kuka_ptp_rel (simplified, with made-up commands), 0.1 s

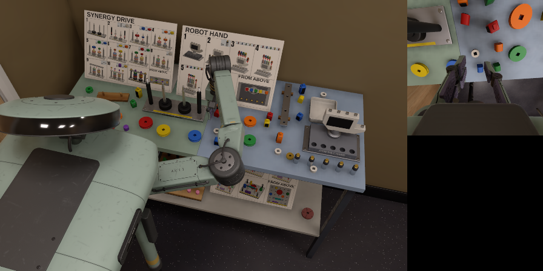R joints 83 103 -77 102 -74 100 -153, 644 -240 112, 0 0 -100, -8 -100 0, 38. Torso joints 576. Base. Camera -271 -419 1175, 60 15 -79, 25 -97 0

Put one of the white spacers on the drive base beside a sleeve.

PTP_REL {A1 -0.02, A2 -0.38, A3 -0.44, A4 0.18, A5 -0.44, A6 -0.34, A7 0.03}
